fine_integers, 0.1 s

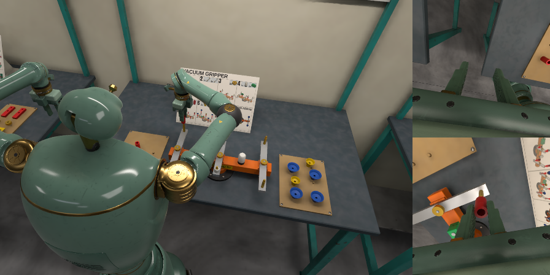R 541 -135 187, 0 0 -100, 98 -19 0, 21. L 391 402 242, 0 0 -100, -1 -100 0, 45. Base. Camera -360 -377 1019, 69 10 -72, 17 -99 3
54106,-13455,18718,24210,19986,33,2081,39057,40248,24231,31389,-193,49,4468,0,0,0

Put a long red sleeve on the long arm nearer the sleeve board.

54016,-13618,17267,24208,19982,38,1017,39061,40242,24232,31395,-191,47,4468,-10,-1,2
